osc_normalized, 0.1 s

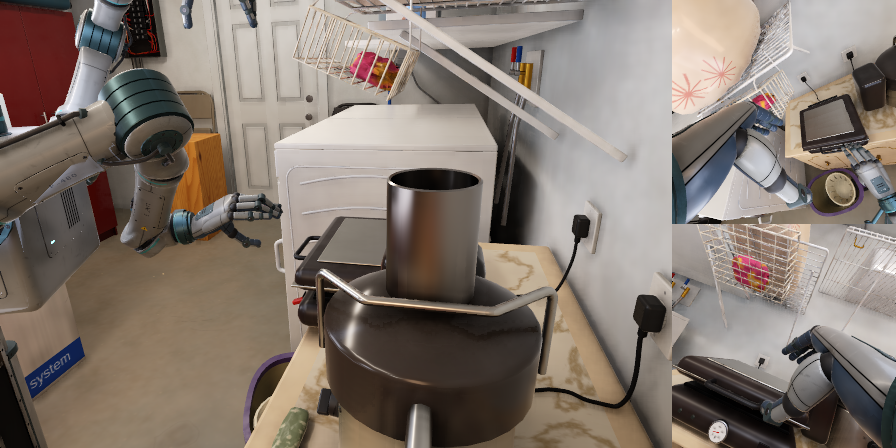R 454 87 184, 85 11 -51, 52 -20 83, 75, tips 15 2 122, 21 92 122, 4 93 123, -12 93 119, -28 93 103. L 407 146 560, 0 0 -100, -100 -3 0, 93, tips 15 10 122, 21 -103 119, 4 -105 123, -13 -106 119, -28 -102 98. Camera 490 -742 479, 12 93 -34, 99 -14 -3

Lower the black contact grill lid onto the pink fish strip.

[-0.016, -0.027, 0.061, 0.012, 0.037, 0.001, -0.78, 0.000, -0.008, 0.000, 0.000, 0.008, -0.002, 0.000, 0.009, 0.000, 0.000, 0.009, 0.000, 0.000, 0.007, -0.003, 0.000, 0.000, 0.000, 0.000, 0.000, 0.000, -1.00, 0.000, 0.000, 0.000, 0.000, 0.000, 0.000, 0.000, 0.000, 0.000, 0.000, 0.000, 0.000, 0.000, 0.000, 0.000]
